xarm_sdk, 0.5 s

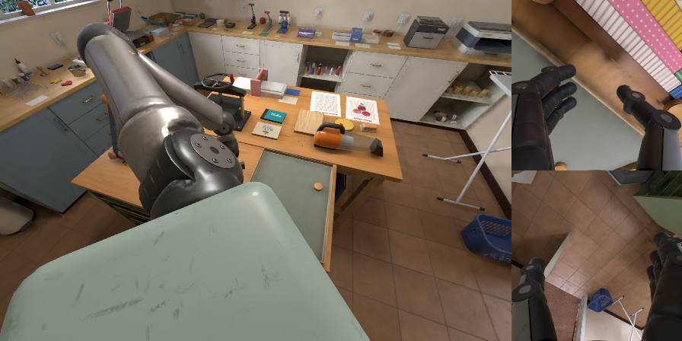R 389 -358 443, 0 0 -100, 0 100 0, 126, tips 0 -75 145, 23 74 147, 0 74 147, -23 74 147. L 187 487 81, 0 -4 -100, 9 100 -4, 49, tips 0 34 145, 23 -33 147, 0 -33 146, -23 -33 146. Base. Head 64 52. Camera 84 68 731, 27 55 -79, 90 -44 0
right.set_servo_cartesian([389.5, -357.5, 442.8, 180.0, -0.1, 180.0])
right.set_gripper_position(850)
right.move_thumb(0.0, -75.3, 145.1)
right.move_index(23.0, 73.6, 146.7)
right.move_middle(0.0, 73.6, 146.7)
right.move_ring(-23.0, 73.6, 146.7)
left.set_servo_cartesian([187.2, 487.3, 80.7, -178.0, 0.0, 175.1])
left.set_gripper_position(332)
left.move_thumb(0.0, 34.4, 144.9)
left.move_index(23.0, -33.1, 146.9)
left.move_middle(0.0, -32.7, 146.3)
left.move_ring(-23.0, -33.0, 146.2)
base.move(0.0, 0.0, 0.0)
head.move(63.8, 51.9)

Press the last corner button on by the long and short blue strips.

right.set_servo_cartesian([390.0, -357.5, 442.7, 180.0, -0.1, 180.0])
left.set_servo_cartesian([327.6, 432.0, 75.4, -177.8, -0.1, 171.3])
left.set_gripper_position(328)
left.move_thumb(0.0, 34.2, 145.5)
left.move_index(23.0, -33.0, 147.0)
left.move_middle(0.0, -32.4, 146.3)
left.move_ring(-23.0, -32.7, 146.1)
head.move(63.7, 51.9)
